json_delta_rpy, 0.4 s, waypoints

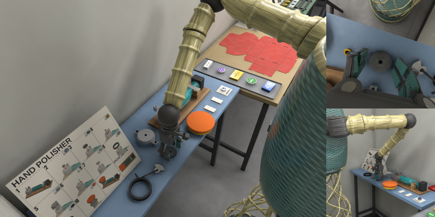R 546 14 23, 0 0 -100, 0 100 0, 74. Base. Camera 162 527 929, 44 -55 -71, -80 -59 -4

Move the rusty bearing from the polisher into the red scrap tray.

{"arm": {"position": {"x": 5.4, "y": -5.2, "z": 52.9}, "rotation": {"roll": 0.0, "pitch": 0.1, "yaw": 0.7}, "grip": 0.61}}
